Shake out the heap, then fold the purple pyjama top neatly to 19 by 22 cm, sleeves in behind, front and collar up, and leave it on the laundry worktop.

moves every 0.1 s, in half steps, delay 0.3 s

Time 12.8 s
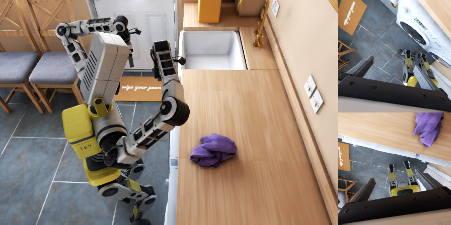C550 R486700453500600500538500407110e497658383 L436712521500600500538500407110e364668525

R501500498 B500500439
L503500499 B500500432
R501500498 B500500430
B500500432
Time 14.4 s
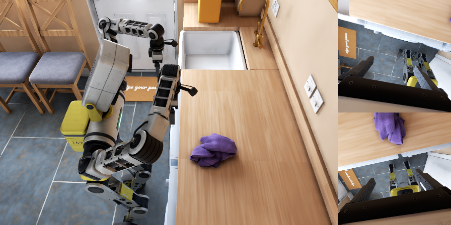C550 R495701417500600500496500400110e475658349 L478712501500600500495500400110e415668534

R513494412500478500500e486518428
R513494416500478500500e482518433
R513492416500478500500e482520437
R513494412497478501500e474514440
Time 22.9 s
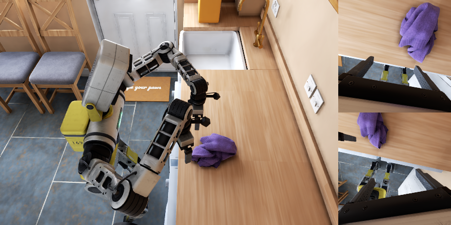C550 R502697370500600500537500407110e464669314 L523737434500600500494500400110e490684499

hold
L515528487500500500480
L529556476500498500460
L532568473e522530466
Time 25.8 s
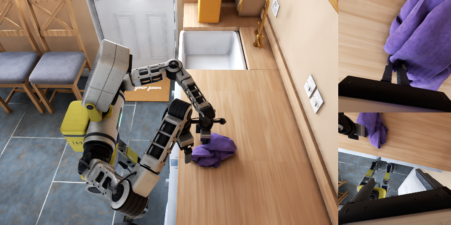C550 R501697370500600500537500407110e464669314 L533772426500600499494499400012e497702488

L499504502
hold
hold
L499504502500498500495
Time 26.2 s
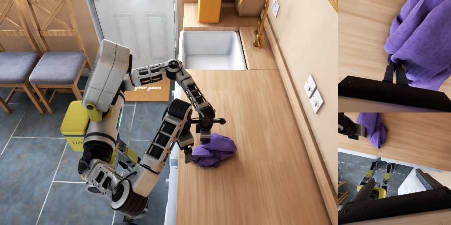C550 R501697370500600500537500407110e464669314 L533772426500600500494500400008e497702488

hold
hold
L501504503501500503500
hold
L499504502502500501500
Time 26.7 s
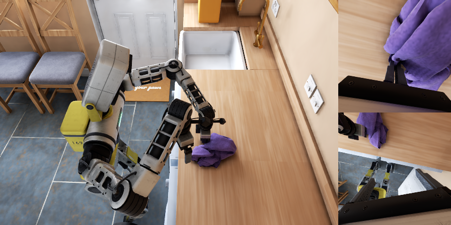C550 R501697370500600500537500407110e464669314 L533772426501600499495499400005e497702488

hold
hold
L499474502e497478503
L498444504
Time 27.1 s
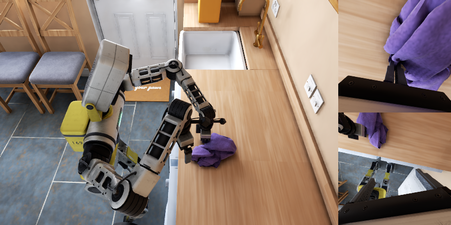C550 R501697370500600500537500407110e464669314 L533772426500600500494500400005e497702488

L500428504
L499426506500500500500
L500426504499506493500
L502426505496512485500
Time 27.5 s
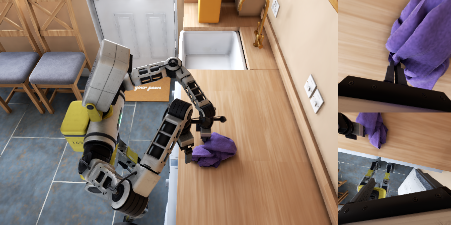C550 R502697370500600500537500407110e464669314 L532765427500600500494500400005e496696489

L503426508496514480500e481456529
L504424511496516480500
L503424512497516483500
L502424514497514483500
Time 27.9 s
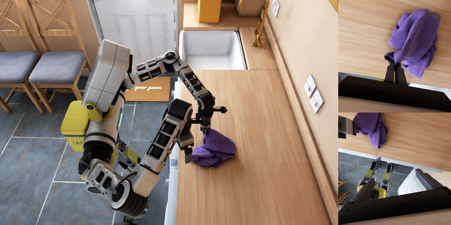C550 R502697370500600500537500407110e464669314 L533748428507600498489499401005e493688493

L502422516496514480500
L501422518496516480500
L500422520496516480500e473472532
L502420521495514482500e471472531
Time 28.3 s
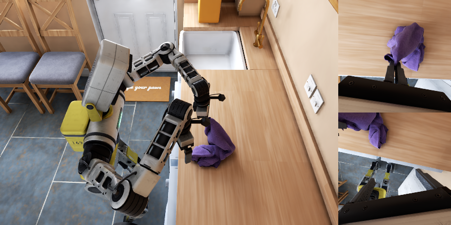C550 R502697370500600500537500407110e464669314 L533732431521598493477498403005e488682500

L501418522495514482500
L499424522497514483500
L501454513499510488500
L500484504
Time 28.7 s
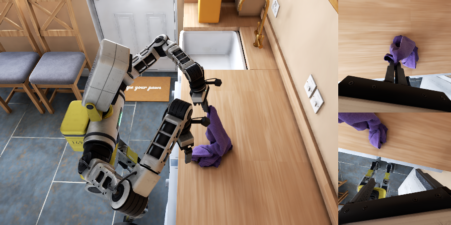C550 R502697370500600500537500407110e464668314 L534717435532594487467498406005e484677505

hold
hold
hold
hold
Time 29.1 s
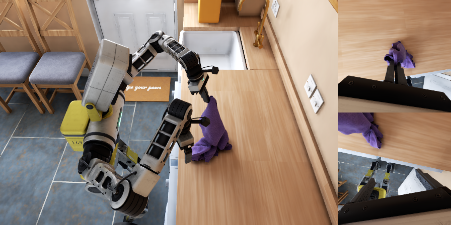C550 R501697370500600500537500407110e464668314 L533706438538591483461500408005e480675509

hold
hold
hold
hold
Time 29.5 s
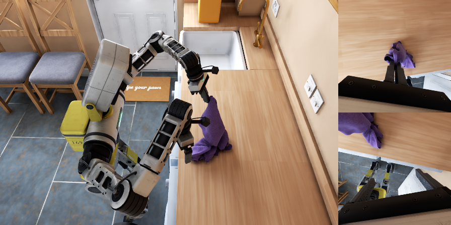C550 R502697370500600500537500407110e464668314 L533706438538591483461500408005e480675509

hold
hold
hold
hold
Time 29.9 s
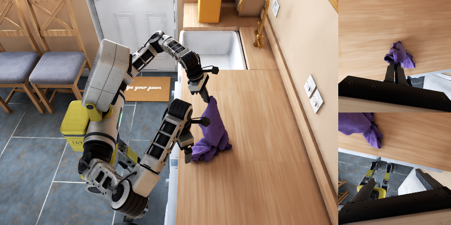C550 R502697370500600500537500407110e464668314 L533706438538591483461500408005e480675509

hold
hold
hold
hold
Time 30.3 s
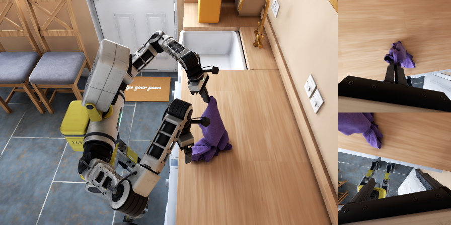C550 R502697370500600500537500407110e464668314 L533706438538591483461500408005e480675509

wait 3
L503464493494502489500
L508428486488504477500
L507412484486504472500e481476503
L507412484488502473500e482474501
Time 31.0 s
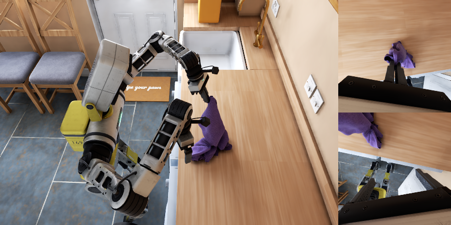C550 R502697370500600500537500407110e464668314 L533706438538591483461500408005e480675509

L509412484488502473500e485478500
L509412484486504472500e487482501
L507412484486504472500e487482499
L507410484486504472500e488482497
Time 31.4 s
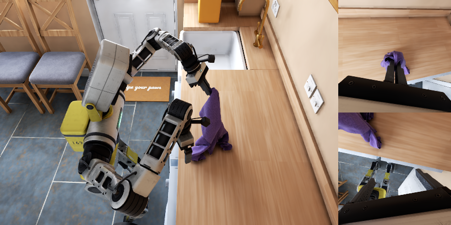C550 R502697370500600500537500407110e464669314 L535689434554581475459499409005e477671509

L507412484488504473500
L507412484488504473500
L507412484486502472500
L507410485486502472500
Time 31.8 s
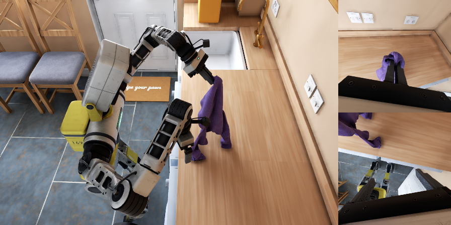C550 R502697370500600500537500407110e464668314 L537670431568565466456499410005e474667509

L505410485486504472500e491482491
L505416485487504475500
L502448490492502483500
L501482498
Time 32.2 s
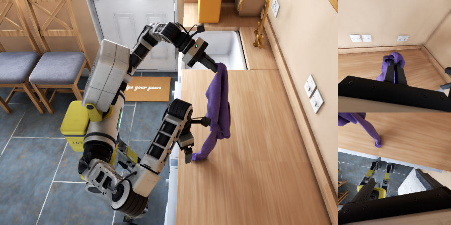C550 R502697370500600500537500407110e464669314 L538651428578547459454499411005e473664507

hold
hold
hold
hold
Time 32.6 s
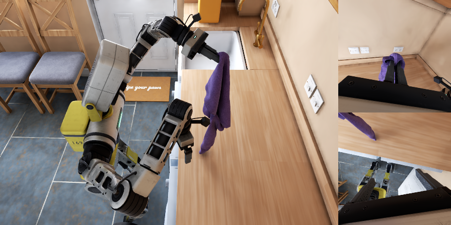C550 R502697370500600500537500407110e464668314 L539639425583535456453500412005e472661506

hold
L500500500
hold
hold
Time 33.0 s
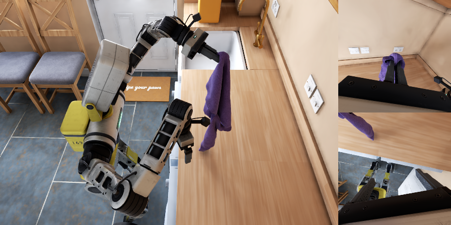C550 R502697370500600500537500407110e464669314 L539639426583535456453500412005e472661506

hold
hold
hold
hold
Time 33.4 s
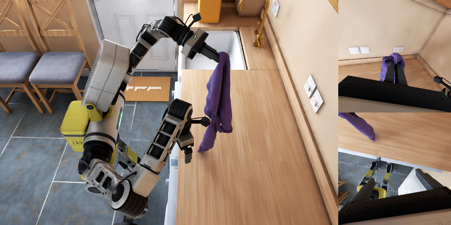C550 R502697370500600500537500407110e464669314 L539640426583535456453500412005e472661506

hold
hold
hold
hold
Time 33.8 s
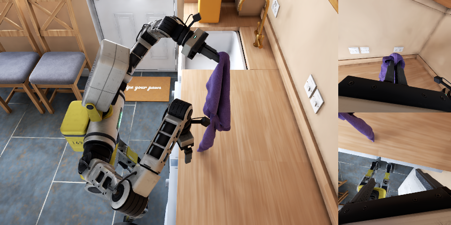C550 R502697370500600500537500407110e464669314 L539640426583535456453500412005e472661506

hold
hold
hold
hold
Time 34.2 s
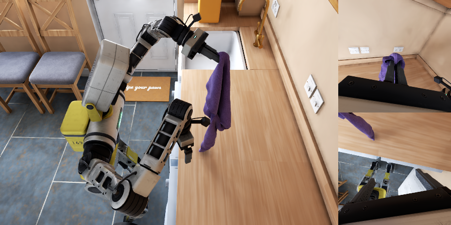C550 R502697370500600500537500407110e464669314 L539640426583535456453500412005e472661506

hold
hold
hold
hold
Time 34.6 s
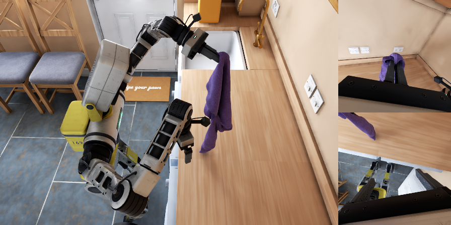C550 R502697370500600500537500407110e464669314 L539640426583535456453500412005e472661506

hold
hold
hold
hold
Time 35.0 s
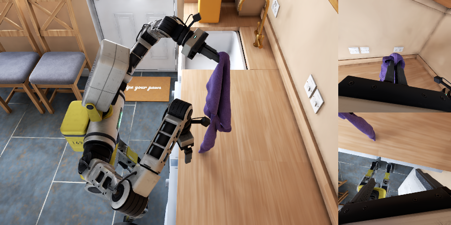C550 R502697370500600500537500407110e464669314 L539640426583535456453500412005e472661506

hold
hold
hold
hold
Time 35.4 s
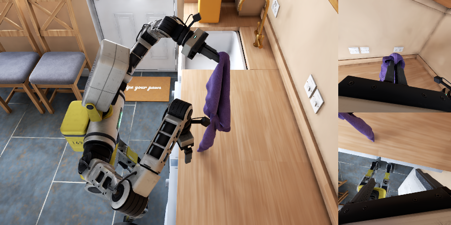C550 R502697370500600500537500407110e464669314 L539640426583535456453500412005e472661506

hold
hold
hold
hold
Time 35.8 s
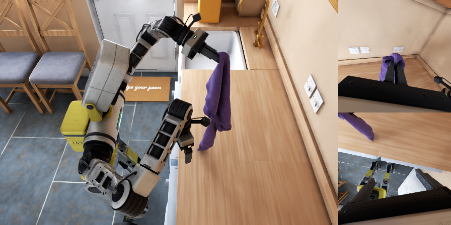C550 R502697370500600500537500407110e464669314 L539640426583535456453500412005e472661506

hold
hold
hold
hold
